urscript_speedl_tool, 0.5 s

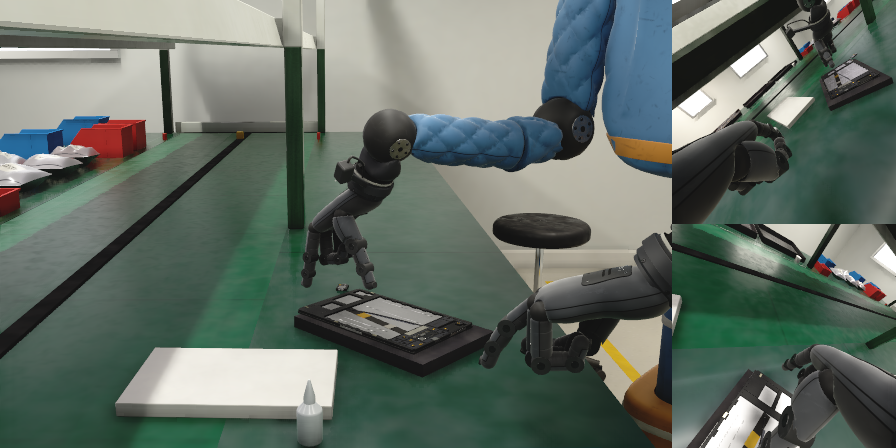R 2 318 997, 8 98 -16, -70 17 70, 71, tips 17 -13 122, 29 104 124, 6 44 75, -13 40 68. L 196 295 605, -17 98 7, 91 19 -36, 0, tips 35 -77 95, 30 -110 120, 6 -40 65, -13 -37 59. Camera 380, 0 23 97, 100 1 0

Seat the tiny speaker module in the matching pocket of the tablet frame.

speedl(in_tool([-0.079, 0.078, -0.007, -0.15, -0.09, -0.38]), a=5) # right
rq_move(154) # right
set_thumb([0.002, 0.055, -0.026]) # right
set_index([-0.004, -0.032, 0.003]) # right
set_middle([0.000, 0.000, 0.000]) # right
set_ring([0.000, 0.000, 0.000]) # right
speedl(in_tool([0.000, 0.000, 0.000, 0.00, 0.00, 0.00]), a=5) # left
rq_move(255) # left
set_thumb([0.000, 0.000, 0.000]) # left
set_index([0.000, 0.000, 0.000]) # left
set_middle([0.000, 0.000, 0.000]) # left
set_ring([0.000, 0.000, 0.000]) # left
